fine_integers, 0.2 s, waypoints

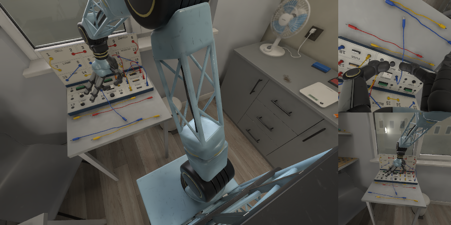R 659 184 164, -1 5 -100, -30 95 5, 21, tips 0 -24 158, 30 125 157, 0 21 160, -30 125 157. Base. Camera 6 170 692, 53 -27 -80, -46 -89 0
65912,18362,16428,4767,-30999,-836,2140,0,-2366,15793,3034,12483,15691,0,2103,15990,-3034,12507,15668,0,0,0

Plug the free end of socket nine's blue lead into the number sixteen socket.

64664,18460,15156,4827,-30263,-782,1858,0,-2166,15743,3034,12418,15756,0,1954,15940,-3034,12499,15678,11,1,-2
